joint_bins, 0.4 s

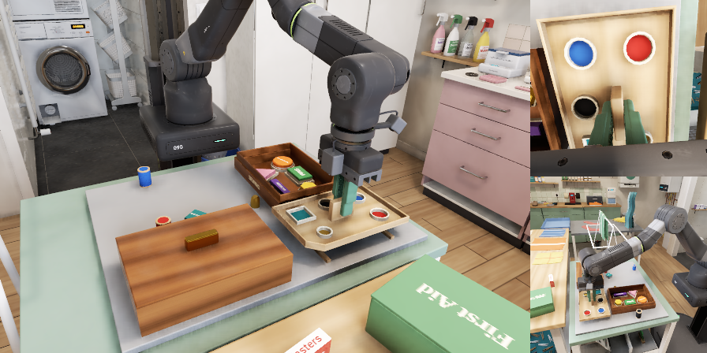R joints -13 62 45 0 73 100, 747 88 66, 0 1 -100, 100 4 0, 12. Torso joints 455. Base. Camera 1202 -292 435, -79 39 -48, 43 90 2

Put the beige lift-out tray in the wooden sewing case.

127 113 120 127 152 121 16 128 128 128 128
